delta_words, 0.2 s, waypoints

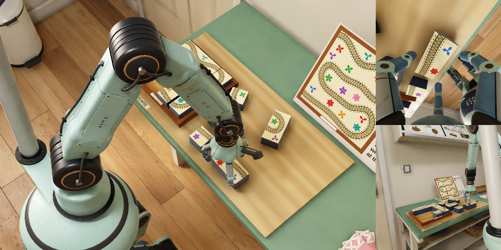R 27 1272 652, 0 100 0, -80 0 -60, 96, tips 0 -56 146, 48 28 147, -48 28 146. Base. Camera 1345, -6 85 53, 100 7 0

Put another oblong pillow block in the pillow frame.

R down 17 tipaway 0 open 1t500500500i500500500m500500500 B500500500
